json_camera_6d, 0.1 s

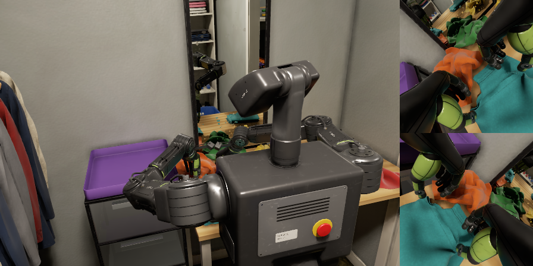R 106 175 1357, 3 95 31, -52 -25 82, 30, tips 15 24 124, 21 69 125, 4 69 125, -13 69 121, -28 72 109. L -12 186 1345, 13 94 33, -10 34 -94, 30, tips 15 -24 124, 21 -69 125, 4 -69 125, -13 -69 122, -28 -72 110. Base. Camera 1580, -6 -92 -40
{"right": {"position": [0.106, 0.175, 1.357], "rotation": [-0.856, 0.187, -0.482, -0.516, -0.249, 0.820], "gripper": 0.030, "thumb": [0.015, 0.024, 0.124], "index": [0.021, 0.069, 0.125], "middle": [0.004, 0.069, 0.125], "ring": [-0.013, 0.069, 0.121], "little": [-0.028, 0.072, 0.109]}, "left": {"position": [-0.012, 0.186, 1.345], "rotation": [0.987, -0.087, -0.134, -0.097, 0.341, -0.935], "gripper": 0.030, "thumb": [0.015, -0.024, 0.124], "index": [0.021, -0.069, 0.125], "middle": [0.004, -0.069, 0.125], "ring": [-0.013, -0.069, 0.122], "little": [-0.028, -0.072, 0.110]}, "base": [0.000, 0.000, 0.000]}

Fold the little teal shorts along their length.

{"right": {"position": [0.109, 0.178, 1.349], "rotation": [-0.845, 0.199, -0.496, -0.534, -0.275, 0.800], "gripper": 0.031, "thumb": [0.015, 0.024, 0.124], "index": [0.021, 0.070, 0.125], "middle": [0.004, 0.070, 0.125], "ring": [-0.013, 0.070, 0.121], "little": [-0.028, 0.072, 0.109]}, "left": {"position": [-0.012, 0.191, 1.336], "rotation": [0.985, -0.077, -0.152, -0.113, 0.372, -0.921], "gripper": 0.030, "thumb": [0.015, -0.025, 0.124], "index": [0.021, -0.069, 0.125], "middle": [0.004, -0.070, 0.125], "ring": [-0.013, -0.070, 0.122], "little": [-0.028, -0.072, 0.110]}, "base": [0.000, 0.000, 0.000]}
